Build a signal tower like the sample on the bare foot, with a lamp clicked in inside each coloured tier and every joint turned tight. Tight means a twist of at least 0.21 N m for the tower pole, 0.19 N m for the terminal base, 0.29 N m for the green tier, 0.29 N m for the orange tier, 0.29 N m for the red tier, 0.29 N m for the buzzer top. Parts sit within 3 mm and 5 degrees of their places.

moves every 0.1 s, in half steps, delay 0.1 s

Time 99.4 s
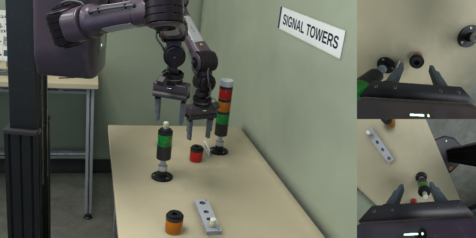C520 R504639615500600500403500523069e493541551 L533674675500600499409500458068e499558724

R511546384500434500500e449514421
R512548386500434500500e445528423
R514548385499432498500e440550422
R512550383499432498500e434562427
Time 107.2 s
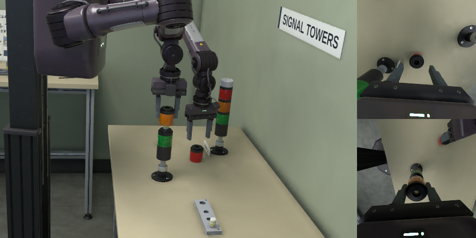C520 R501642634500600499599500517049e499542567 L533674675500600499409500458068e499558724

R499514498
R499510498
R497508499502506499500
R497504499502540499500
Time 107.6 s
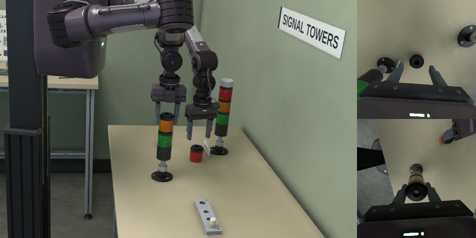C520 R501646634500600499599500517049e500545568 L533674674500600499409500458068e499558724

R499504498500578500500
R499504498500594500500e503522494
R499504498500598500500e502514499
R499504498500598500500e500500504
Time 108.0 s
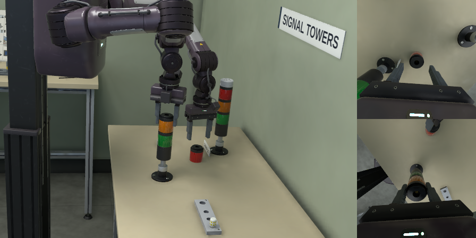C520 R501647634500600500595500469049e500548567 L533674674500600499409500458068e499558724

R499502498500598500500
R499502498500598500500e501510497
R499502498500598500500e500498500
R499502498500598500500
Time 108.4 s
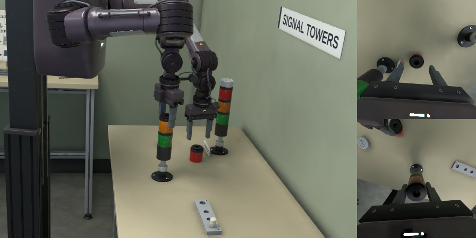C520 R501647634500600500549500413049e500549566 L533674674500600499409500458068e499559724

R499502498500600500500e501508497
R498500497500602500500e499496503
R499500498500602500500
R497500499500590500500e501512495
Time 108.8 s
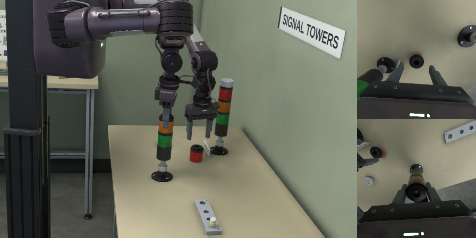C520 R501647634500600500483500402049e500548566 L533674674500600499409500458068e499559724

R501500497500564500500e499498503
R501500497500536500500
R501500497499518498500
hold
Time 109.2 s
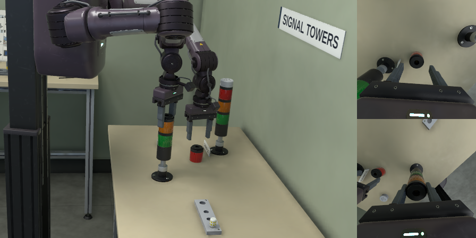C520 R501647634500600500442500418049e500548566 L532674675500600499409500458068e499559724

hold
R499498498500500500500
hold
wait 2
R497498499500500500500
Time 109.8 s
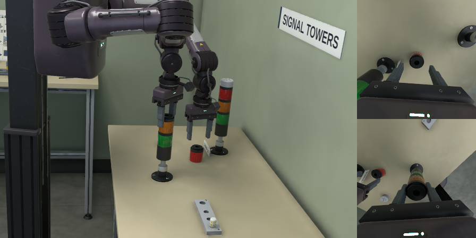C520 R501647634500600500442500418049e500548566 L533674674500600499409500458068e499559724

hold
hold
hold
R497498499500500500515
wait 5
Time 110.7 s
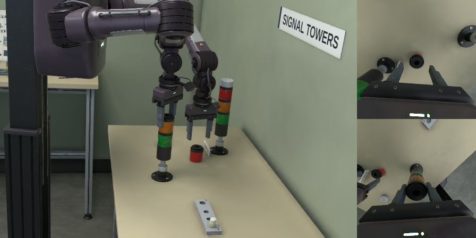C520 R501647634500600500442500418059e500548567 L533674674500600499409500458068e499558724

hold
R498488497500506500500
R501470495500508500472e494478494
R504452491e488458491
